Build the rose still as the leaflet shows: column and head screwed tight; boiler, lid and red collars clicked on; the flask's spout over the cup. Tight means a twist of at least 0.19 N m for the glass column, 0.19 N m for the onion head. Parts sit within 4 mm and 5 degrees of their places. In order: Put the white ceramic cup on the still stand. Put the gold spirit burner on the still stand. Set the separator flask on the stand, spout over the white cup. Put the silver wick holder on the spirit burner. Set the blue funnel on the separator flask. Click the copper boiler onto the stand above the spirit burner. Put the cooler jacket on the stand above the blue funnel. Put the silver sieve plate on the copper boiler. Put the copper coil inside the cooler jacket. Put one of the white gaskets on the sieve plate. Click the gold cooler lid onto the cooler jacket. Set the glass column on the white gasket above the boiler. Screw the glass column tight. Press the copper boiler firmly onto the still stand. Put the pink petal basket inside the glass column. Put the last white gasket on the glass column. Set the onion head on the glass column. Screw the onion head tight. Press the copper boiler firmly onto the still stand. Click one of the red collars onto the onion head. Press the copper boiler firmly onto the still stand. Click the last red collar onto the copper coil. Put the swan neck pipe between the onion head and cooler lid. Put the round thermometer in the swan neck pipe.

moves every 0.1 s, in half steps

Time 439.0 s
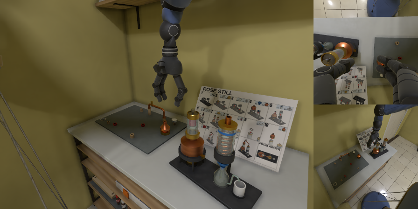C522 R510560413497600503431496572061t500457677i515541678m485541678e539438311

R429514563499490497500t500497500e506516588
R427514562499490497500t500495500i500506500m500506500e501516592
R427514562498490499500i500504500m500504500e499518593
R429512563498492499500t500494500i500505500m500505500e496514594
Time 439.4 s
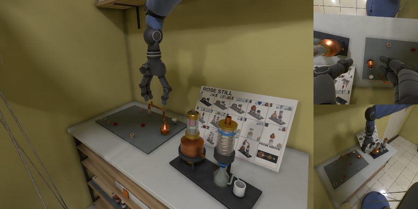C522 R495564427498600501425498567072t500452677i515546678m485546678e540441332

R430520559499492497500t500496500
R432520560499492497500t500495500i500505500m500505500
R430524559498492499500
R429526558500492500500t500496500i500505500m500505500
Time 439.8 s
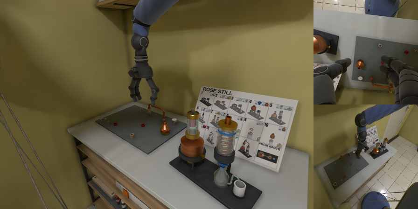C522 R481569440500600500422500562081t500447677i515551678m485551678e537446354

R427526558500492500500t500496500i500504500e477526582
R428528556500492500500t500496500i500505500m500504500e475524581
R430530555503492499500t500496500m500504500e473526578
R429532554503492499500t500496500i500504500m500504500
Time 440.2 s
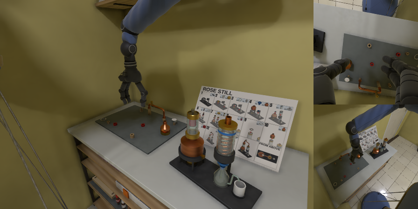C522 R467576452500600500418500557090t500443677i515556678m485556678e531452373

R432526556502492501500t500496500i500504500m500504500
R429530554500492500500t500496500i500504500m500504500
R429532554500492500500t500496500i500504500m500504500
R428528556502492501500t500496500i500504500m500504500e456528572
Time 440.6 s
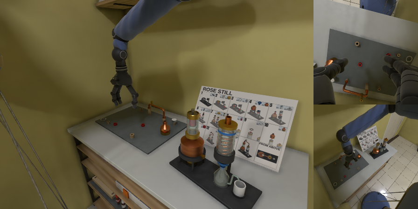C522 R452583464499600500415500552099t500438677i515560678m485560679e523459390

R430526555503492499500m500504500e455524569
R430526555503492499500t500497500i500504500m500504500e453526568
R431528553500492500500t500497500e450530565
R432526556500492500500t500496500i500504500m500504500e447528563
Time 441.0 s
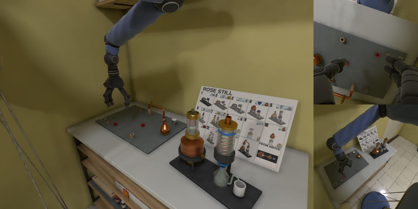C522 R438589476499600500412500547107t500435677i515564678m485564679e512464406

R431528558503492499500e442526563
R430530557503492499500t500496500i500504500m500504500e441526560
R433526554502494501500e443526557
R441524547500494500500t500497500i500504500m500503500
